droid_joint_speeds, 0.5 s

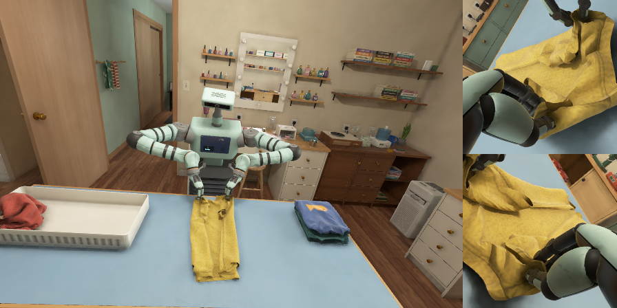R joints 96 61 -84 129 69 -76 99, 485 -75 863, 4 2 -100, 91 41 4, 0, tips 14 38 101, 17 51 105, 2 48 104. L joints 91 66 -79 131 69 -70 86, 472 84 865, 4 -2 -100, -84 54 -5, 0, tips 15 -37 102, 18 -49 105, 7 -47 105. Torso joints 156. Base. Camera 1373 -48 1514, -91 12 -41, 8 99 11

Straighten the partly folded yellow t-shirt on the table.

[-0.15, 0.00, 0.00, 0.07, -0.33, -0.01, 0.12, 1.00, 0.000, 0.000, 0.000, 0.000, 0.000, 0.000, 0.000, 0.000, 0.000, -0.20, 0.13, 0.02, 0.09, -0.33, 0.06, 0.11, 1.00, 0.000, 0.000, 0.000, 0.000, 0.000, 0.000, 0.000, 0.000, 0.000, 0.000, 0.000, 0.000, 0.000]
